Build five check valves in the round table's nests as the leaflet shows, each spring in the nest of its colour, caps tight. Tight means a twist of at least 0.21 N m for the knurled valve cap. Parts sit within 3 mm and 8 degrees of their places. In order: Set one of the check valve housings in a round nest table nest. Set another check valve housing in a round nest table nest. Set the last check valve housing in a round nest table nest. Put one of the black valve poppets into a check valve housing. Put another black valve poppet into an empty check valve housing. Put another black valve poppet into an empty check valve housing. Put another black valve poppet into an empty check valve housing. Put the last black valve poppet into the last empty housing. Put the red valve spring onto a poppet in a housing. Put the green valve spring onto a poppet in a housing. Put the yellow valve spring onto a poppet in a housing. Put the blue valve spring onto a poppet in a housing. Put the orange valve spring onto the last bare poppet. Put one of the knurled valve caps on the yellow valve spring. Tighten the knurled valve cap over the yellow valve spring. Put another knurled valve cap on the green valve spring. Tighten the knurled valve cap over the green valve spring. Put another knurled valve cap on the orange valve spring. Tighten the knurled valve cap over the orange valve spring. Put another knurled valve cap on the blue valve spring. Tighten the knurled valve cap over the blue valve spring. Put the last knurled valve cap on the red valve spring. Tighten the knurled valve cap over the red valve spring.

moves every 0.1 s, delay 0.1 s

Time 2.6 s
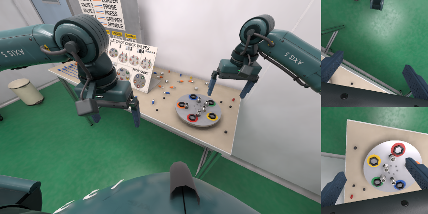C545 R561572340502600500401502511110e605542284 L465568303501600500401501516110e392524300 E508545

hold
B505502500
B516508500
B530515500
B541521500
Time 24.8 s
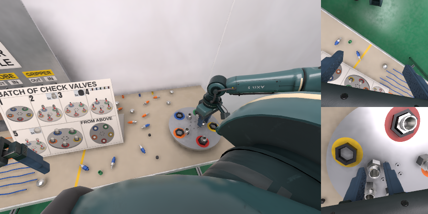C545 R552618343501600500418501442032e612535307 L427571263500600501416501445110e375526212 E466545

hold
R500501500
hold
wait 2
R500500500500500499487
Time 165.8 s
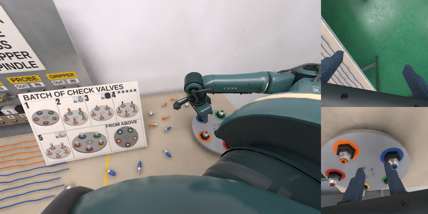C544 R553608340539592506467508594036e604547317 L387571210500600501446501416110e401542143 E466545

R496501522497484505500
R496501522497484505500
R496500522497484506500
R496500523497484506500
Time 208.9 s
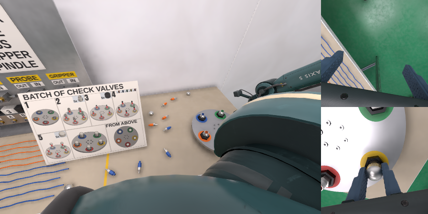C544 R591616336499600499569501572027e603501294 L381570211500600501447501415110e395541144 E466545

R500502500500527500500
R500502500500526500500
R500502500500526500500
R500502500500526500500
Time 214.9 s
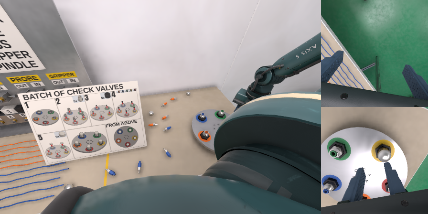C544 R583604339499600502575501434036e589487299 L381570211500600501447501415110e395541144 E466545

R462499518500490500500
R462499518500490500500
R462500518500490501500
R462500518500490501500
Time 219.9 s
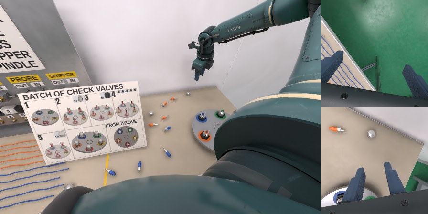C544 R551585395509596526561474575036e578500324 L381570211500600501447501415110e395541144 E466545

R538500491498474493500
R533505489497472493500e531516481
R528510488497470492500e528520483
R521514488497469491500e524521486
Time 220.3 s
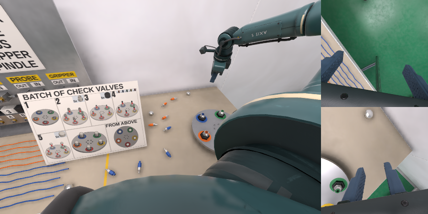C544 R567586391508596527523472593036e592505315 L381570211500600501447501415110e395541144 E466545

R515516488496468491500e521523489
R509518490496468492500e517525492
R502520490496467492500e514527494
R496519491497466492500e511527496
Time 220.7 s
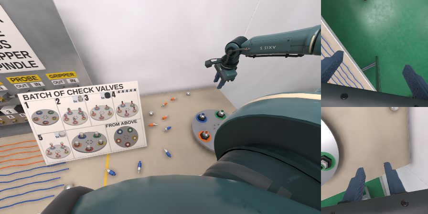C544 R573594387507596526473477594036e602515310 L381570211500600501447501415110e395541144 E466545

R491517494497467493500e508525499
R486516495498467493500e504525502
R482515497499467493500e502524504
R480512498499468493500e500522505
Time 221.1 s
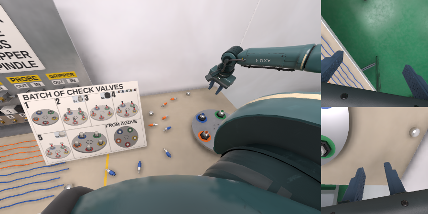C544 R569600384505597525434484573036e605527309 L381570211500600501447501415110e395541144 E466545

R478508500500469493500e497518507
R479508500501472494500e497517507
R479505501501475494500
R480503501501477495500
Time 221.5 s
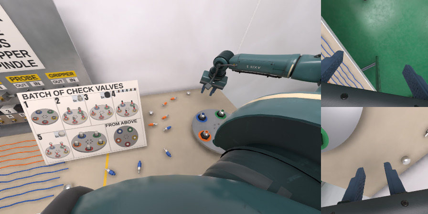C544 R560604384502596527407492536036e605534311 L381569211500600501447501415110e395541144 E466545

R482502501501480495500
R485501502502483495500
R487500502502486497500
R491500501501490498500
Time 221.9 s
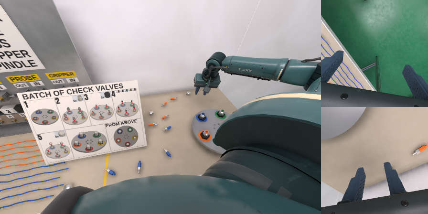C544 R552605385501596529400500505036e603539314 L381569211500600501447501415110e395541144 E466545

R493500500501493498500
R496500500
hold
hold
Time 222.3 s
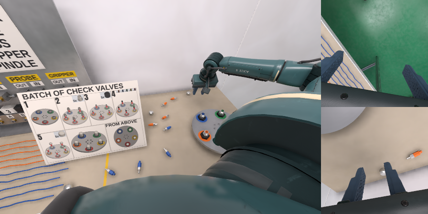C544 R549605385501595531400503494036e602541315 L381569211500600501447501415110e395541144 E466545

R499503507
R498507515
R496511524
R495514531
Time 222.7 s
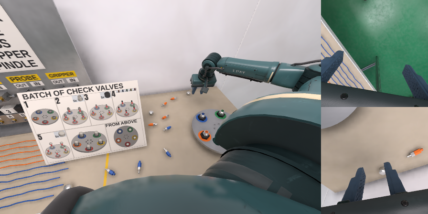C544 R549606388501595531400502494036e600544317 L381569211500600501447501415110e395541145 E466545

R495516534
R495515533
R495515532
R495515531
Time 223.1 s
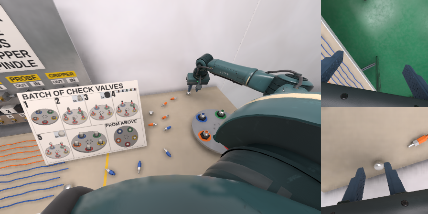C544 R546613403500595530400502494036e591555324 L381569211500600501447501415110e395541144 E466545

R496514525
R497513517
R500512510
R500513506
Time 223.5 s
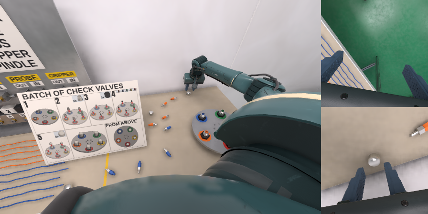C544 R545619412500595530400502494036e581562329 L381569211500600501447501415110e395541144 E466545

R500511504
R500508502
R500504501
hold
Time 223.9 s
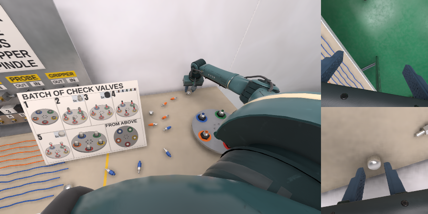C544 R545623414501595531400502494036e578564330 L381569211500600501447501415110e395541144 E466545

R500500500
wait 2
R500501501
R500502501
R500504502499499500500
R501505502
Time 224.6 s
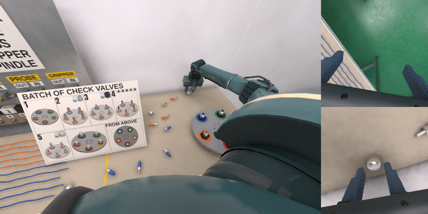C544 R545624415501595531400502494036e578564330 L381569211500600501447501415110e395541144 E466545

R501505502
R501504502
R500504502
R499505502
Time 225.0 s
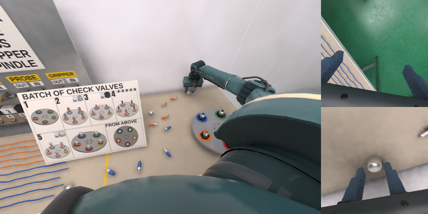C544 R545626415500595530400502493036e576565331 L381569211500600501447501415110e395541144 E466545

R499505502
R500505502
R500504502
R500504501
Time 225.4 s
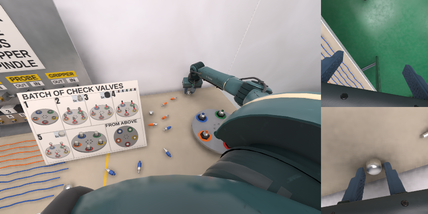C544 R545628416500595530400502493036e574566331 L381569211500600501447501415110e395541144 E466545

R500504501
R500503501
hold
hold
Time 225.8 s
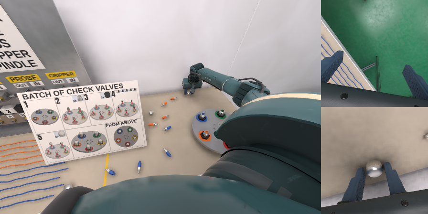C544 R545630417500595530400502493036e573566332 L381569211500600501447501415110e395541144 E466545

hold
R500500500500500500487
hold
hold
hold
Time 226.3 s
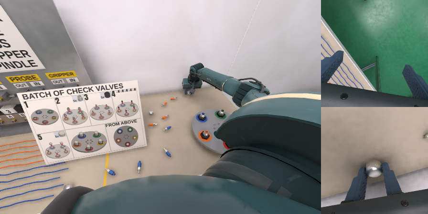C544 R545630417500595530400502493029e573566332 L381569211500600501447501415110e395541144 E466545

hold
R500500500500500500494
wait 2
R500497499
R500492499
R500487497
R500482495
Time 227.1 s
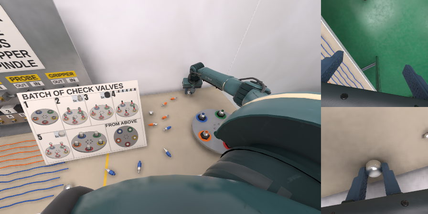C544 R545629417500595530400502493027e574566332 L381569211500600501447501415110e395541144 E466545

R501481492
R501482487500501500500
R503482477
R504483469500502500500
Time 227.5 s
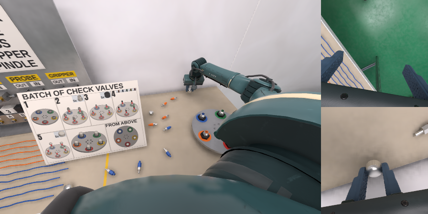C544 R545621413501595531400503494027e580562330 L381569211500600501447501415110e395541144 E466545

R504483464
R504483462499502500500
R504482461499502500500
R504483462499502500500
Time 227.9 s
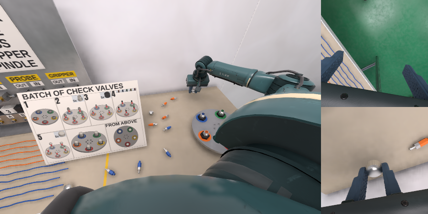C544 R547613398502595531400503497027e593554323 L381569211500600501447501415110e395541144 E466545

R506484463499502500500
R509485464499502501500
R517490468
R526495472500501500500
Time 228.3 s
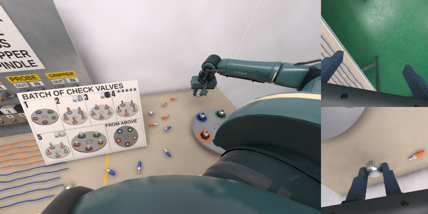C544 R549606382503595530400503500027e602540315 L381569211500600501447501415110e395541144 E466545

R532500475
R534502476
R535501476
R534501477
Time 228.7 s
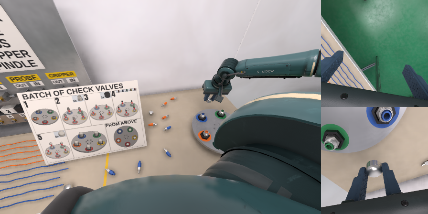C544 R562605371503595531400503501027e607522304 L381569211500600501447501415110e395541144 E466545

R531502479
R526503483
R516506490
R507509496
